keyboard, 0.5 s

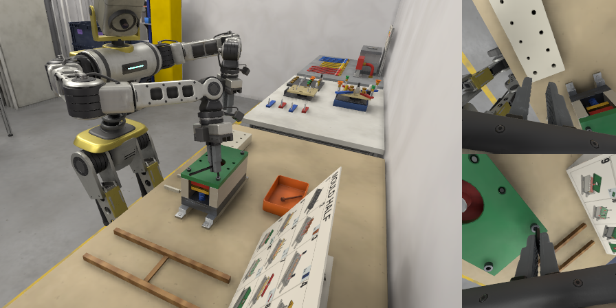R -16 417 694, 13 94 -31, 65 -32 -69, 5. L 11 385 1083, 0 100 0, 50 0 -87, 22. Base. Camera 1436, 3 47 88, 100 -6 0

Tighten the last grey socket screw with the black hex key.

R> f5 i4 j3 x5
